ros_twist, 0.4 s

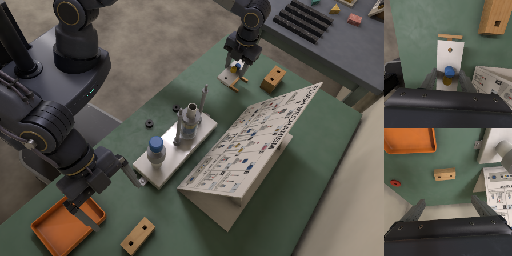R 554 -227 184, 56 -8 -83, 15 99 0, 110. L 591 366 112, -1 0 -100, 99 -16 -1, 52. Base. Camera 714 -297 758, -17 49 -86, 86 50 11

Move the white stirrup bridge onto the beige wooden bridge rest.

right_twist: {linear: {x: 0.000, y: 0.000, z: 0.000}, angular: {x: 0.00, y: 0.00, z: 0.00}}
right_gripper: {position: 0.110}
left_twist: {linear: {x: 0.047, y: 0.093, z: -0.128}, angular: {x: 0.00, y: 0.00, z: 0.00}}
left_gripper: {position: 0.042}
cmd_vel: {linear: {x: 0.000, y: 0.000}, angular: {z: 0.000}}
